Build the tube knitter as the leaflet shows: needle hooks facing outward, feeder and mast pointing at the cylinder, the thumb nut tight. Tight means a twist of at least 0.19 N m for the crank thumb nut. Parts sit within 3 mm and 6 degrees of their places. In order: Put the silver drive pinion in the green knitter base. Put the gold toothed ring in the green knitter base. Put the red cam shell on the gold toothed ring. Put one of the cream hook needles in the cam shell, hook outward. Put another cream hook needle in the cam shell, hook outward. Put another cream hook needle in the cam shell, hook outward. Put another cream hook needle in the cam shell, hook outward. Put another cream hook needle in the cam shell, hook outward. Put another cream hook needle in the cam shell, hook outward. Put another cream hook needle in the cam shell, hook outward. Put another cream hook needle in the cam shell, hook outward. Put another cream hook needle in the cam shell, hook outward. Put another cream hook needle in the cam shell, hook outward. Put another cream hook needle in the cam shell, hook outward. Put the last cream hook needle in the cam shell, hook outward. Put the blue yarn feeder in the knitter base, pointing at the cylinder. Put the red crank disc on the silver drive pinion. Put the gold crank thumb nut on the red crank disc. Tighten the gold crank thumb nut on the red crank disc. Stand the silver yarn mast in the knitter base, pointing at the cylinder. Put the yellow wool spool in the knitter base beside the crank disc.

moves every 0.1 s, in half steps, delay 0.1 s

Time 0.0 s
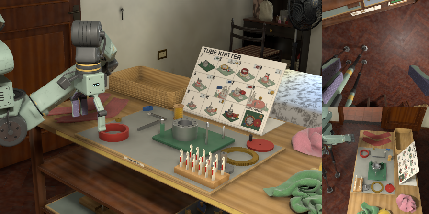C520 R456629558500600500556500417120e453608639

hold
B501498501
B504494503
B508489506
B512483509
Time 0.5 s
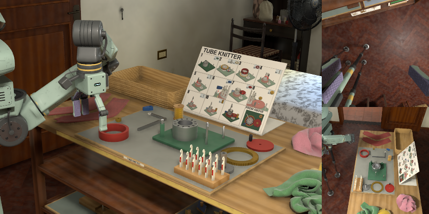C520 R457629558500600500556500417120e454608639

B515477512
B518472514
B521468516
B524465518
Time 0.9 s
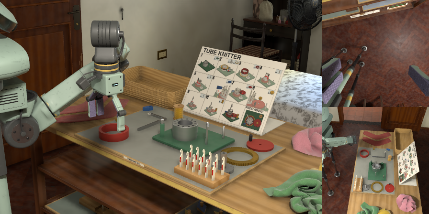C520 R470629558500600500559500419120e462607639

B526461520
B527459521
B528458522
B529458522
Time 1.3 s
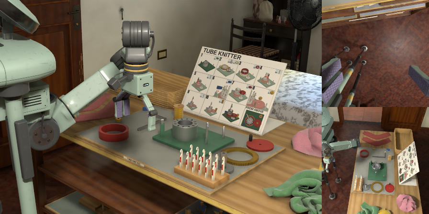C520 R490629558500600500564500423120e477608639

B528459521
B527460520
B526461520
B524465519
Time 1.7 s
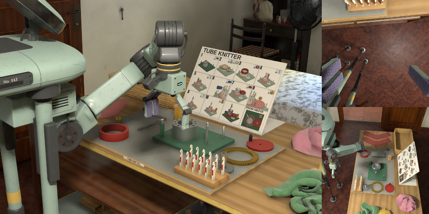C520 R511629561500600500569500427120e493608640

B522468517
B518472514
B515476512
B512482510
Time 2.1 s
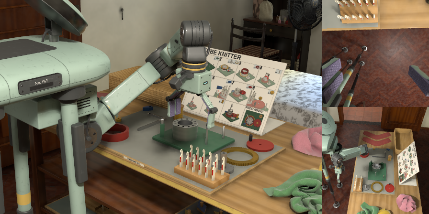C520 R527629563500600500572500431120e505608642

B509488506
B504494503
hold
hold
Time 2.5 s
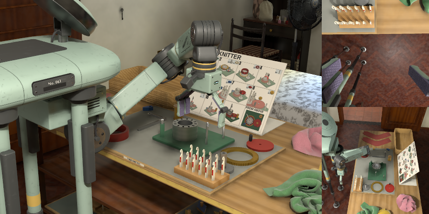C520 R532629564500600500573500432120e511608643

hold
hold
hold
hold
R510528520500500500460
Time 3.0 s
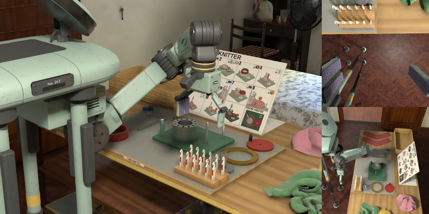C520 R532629564500600500573500432120e510608643

R521556543500500500460
R533570564500500500460
R539572577500500500460e473544567
R542568586500500500460e458530568
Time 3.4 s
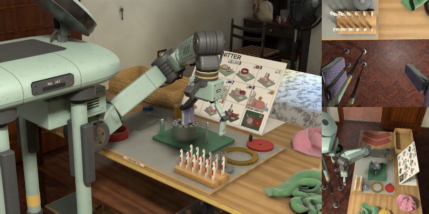C520 R536639572500600500573500432106e510615650

R545562591500500500460e455528563
R548556595500500500460e452518555
R549554597500498500460e456522548
R547554596501498498468e464532543
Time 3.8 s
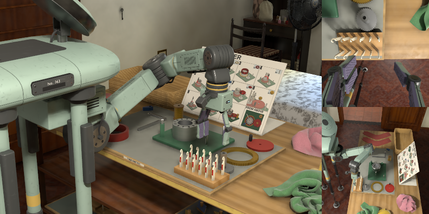C520 R546653591500600500573500432070e501621664

R546558589e461516535
R535558565e468508525
R520554541e484514516
R509534518
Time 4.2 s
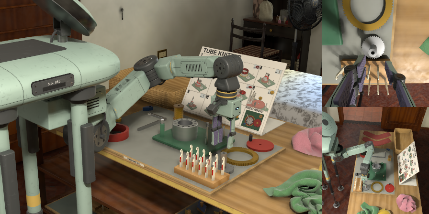C520 R555665610500600499574500432038e493625672

hold
hold
hold
R499508502
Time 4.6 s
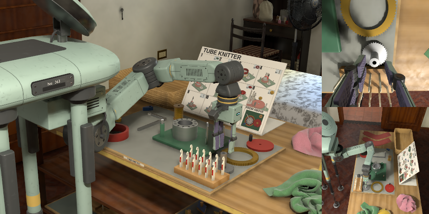C520 R556669612500600500574500432038e492627673

R497516501
R497532501
R500542500
R500542500
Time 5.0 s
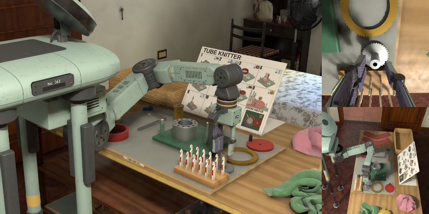C520 R556673612500600500574500432038e492629674

R500534500
R500518500
hold
hold
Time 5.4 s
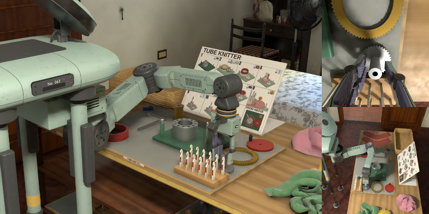C520 R556680612500600500574500432038e492632675

R500500500500500500462
hold
hold
hold
hold
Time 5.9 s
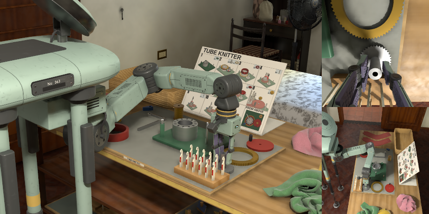C520 R556680612500600500574500432024e492632675

hold
hold
hold
hold
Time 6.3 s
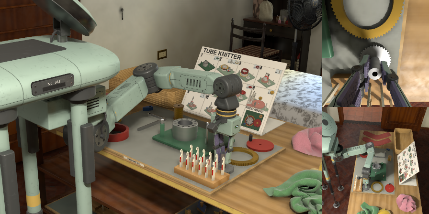C520 R556680612500600500574500432020e492632675

hold
R499462504
R498424512
R492400535
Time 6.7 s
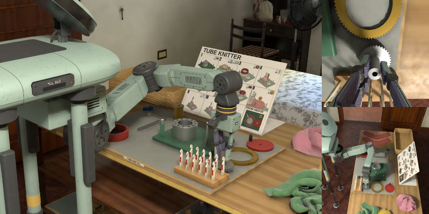C520 R556675613500600500574500432020e492631675

R484396560
R479408586
R475424605
R471452615e423472520
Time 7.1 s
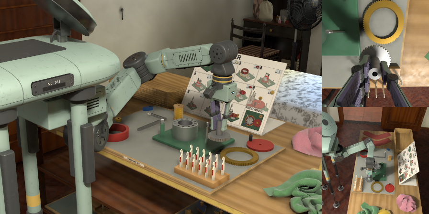C520 R552654627501600499574499432020e484623676

R469470621e421476520
R474498601e440500520
R484518573
R493520540
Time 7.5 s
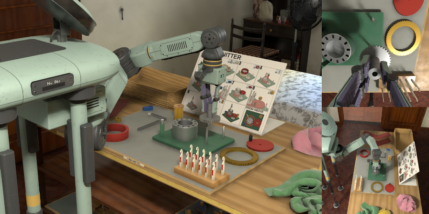C520 R547650650500600499574499432020e469621681

hold
hold
hold
R500500500
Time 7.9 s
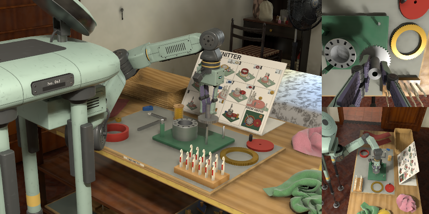C520 R546652653500600500574500432020e466623683

R498504499
R498508499
R498510499
R500510500
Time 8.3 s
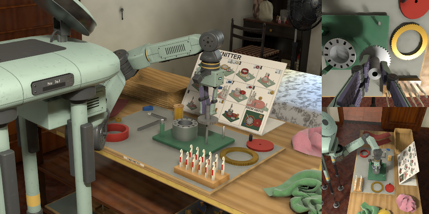C520 R546653653500600500574500432020e466623683

R500508500
R500508500
hold
hold
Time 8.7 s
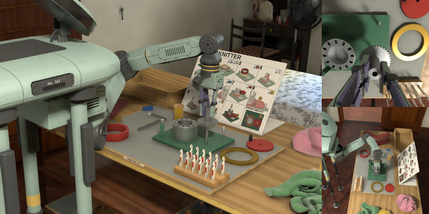C520 R546655653500600500574500432020e466624683

hold
R500522500e492494499
R500546500e483492501
R500556500e484500503
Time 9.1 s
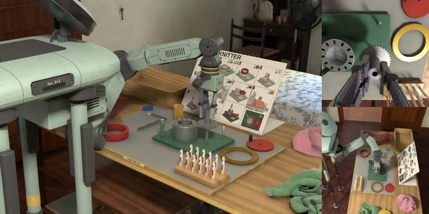C520 R546659653500600500574500432020e465624683

R500554500
R500552500
R500552500
R500542500
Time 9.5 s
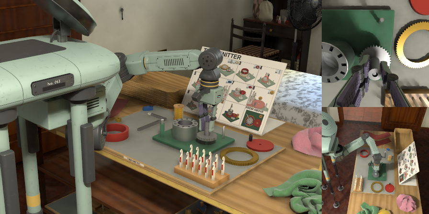C520 R546670653500600500574500432020e463626685

R500530500500500500514
R500512500500500500512
hold
R500500500
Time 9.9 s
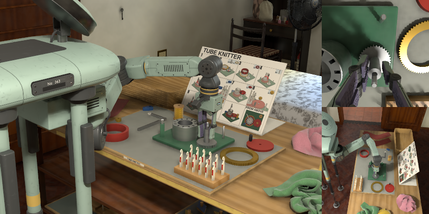C520 R546676653500600500574500432031e462630686

hold
hold
R500474500
R500448500
R500426500
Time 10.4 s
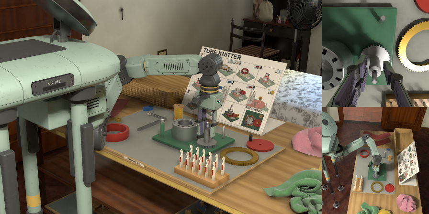C520 R546672653500600500574500432032e463629685

R503420497
R523430482
R548450466500502500504
R572492451
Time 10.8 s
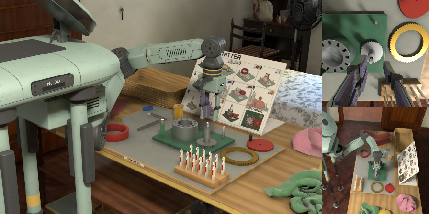C520 R549657651501600500574499432032e466621682

R583530442
R589552437
R589562437
R584568440
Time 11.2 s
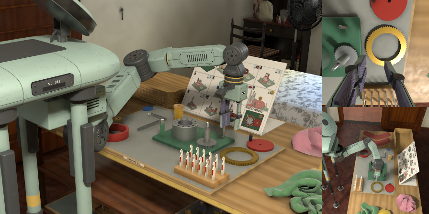C520 R567663638500600500573500432036e484621675

R578572446
R561570457
R539560473
R519536487
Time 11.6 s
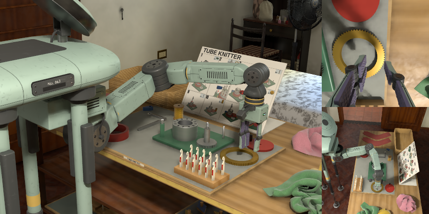C520 R581677628499600500573500432036e500627668

hold
R500502500500498500500
hold
R500500500500500500500
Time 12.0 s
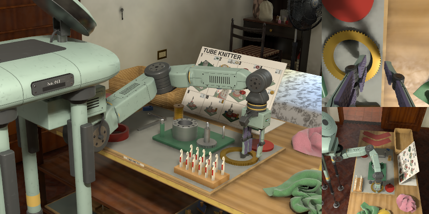C520 R582680627500600500574500432036e502630667

R500502500
R500506500
R501514503
R501526503
R499534502
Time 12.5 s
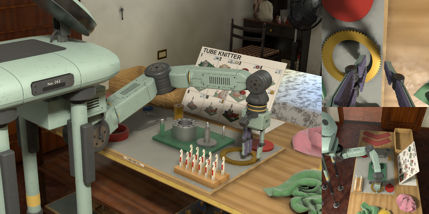C520 R583681627500600500573500432036e502630667

R500526500
hold
hold
R500498500500500500464
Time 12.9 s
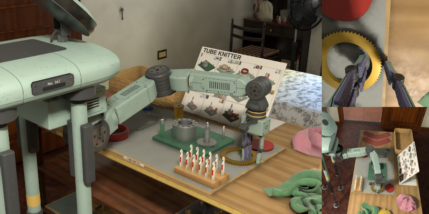C520 R583686627500600500573500432036e502633668

hold
R500500500
hold
hold
